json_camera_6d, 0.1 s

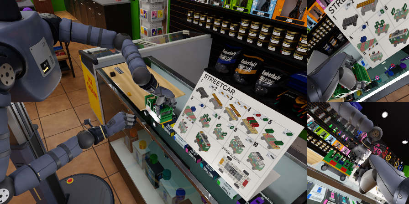R -78 88 917, 77 18 61, 45 -84 -32, 0, tips 21 43 81, 18 44 123, 6 43 74, -10 40 66, -22 39 60. L 56 40 951, 2 84 55, -88 27 -39, 39, tips 14 -9 125, 15 -83 126, 6 -45 63, -10 -43 56, -22 -42 51. Base. Camera 674, 0 -82 -58
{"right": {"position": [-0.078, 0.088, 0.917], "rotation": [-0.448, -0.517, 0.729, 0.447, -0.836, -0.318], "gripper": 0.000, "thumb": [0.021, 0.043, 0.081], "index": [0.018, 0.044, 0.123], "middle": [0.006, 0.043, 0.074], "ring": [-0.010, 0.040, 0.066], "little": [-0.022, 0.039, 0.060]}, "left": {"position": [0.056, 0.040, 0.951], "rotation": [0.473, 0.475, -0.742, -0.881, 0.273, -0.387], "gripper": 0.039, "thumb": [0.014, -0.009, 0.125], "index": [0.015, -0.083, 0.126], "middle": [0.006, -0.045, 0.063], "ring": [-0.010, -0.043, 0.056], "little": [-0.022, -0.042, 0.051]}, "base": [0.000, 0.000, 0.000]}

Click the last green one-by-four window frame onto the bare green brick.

{"right": {"position": [-0.078, 0.088, 0.917], "rotation": [-0.448, -0.518, 0.729, 0.447, -0.836, -0.318], "gripper": 0.000, "thumb": [0.021, 0.045, 0.080], "index": [0.018, 0.045, 0.123], "middle": [0.006, 0.043, 0.074], "ring": [-0.010, 0.040, 0.066], "little": [-0.022, 0.039, 0.060]}, "left": {"position": [0.057, 0.042, 0.952], "rotation": [0.473, 0.475, -0.742, -0.881, 0.273, -0.387], "gripper": 0.024, "thumb": [0.015, -0.023, 0.124], "index": [0.016, -0.069, 0.125], "middle": [0.006, -0.044, 0.064], "ring": [-0.011, -0.042, 0.056], "little": [-0.022, -0.042, 0.051]}, "base": [0.000, 0.000, 0.000]}
